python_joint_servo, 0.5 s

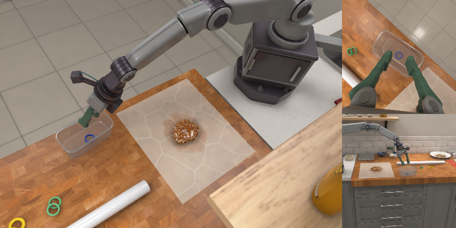R joints 51 76 43 -18 39 -110, 381 -534 112, 10 -43 -90, -93 28 -23, 34. Camera 820 -315 823, -58 0 -82, -16 98 12
arm.servo_j([0.887, 1.319, 0.755, -0.312, 0.681, -1.918])
arm.gripper.move(0.034)

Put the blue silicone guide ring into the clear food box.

arm.servo_j([0.885, 1.093, 1.056, -0.298, 0.701, -1.937])
